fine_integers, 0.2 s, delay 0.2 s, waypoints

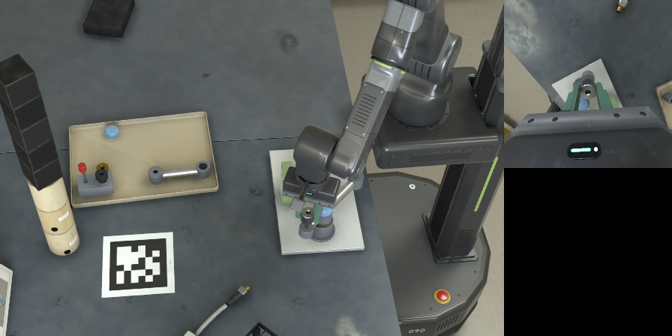R 374 319 903, 0 0 -100, 91 -41 0, 29. Base. Camera 616 1306 2353, -7 -61 -79, -99 10 1
37373,31909,90285,-26334,-17124,-42,2929,0,0,0

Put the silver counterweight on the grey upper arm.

37439,31830,89246,-26326,-17123,-66,0,15,-24,2
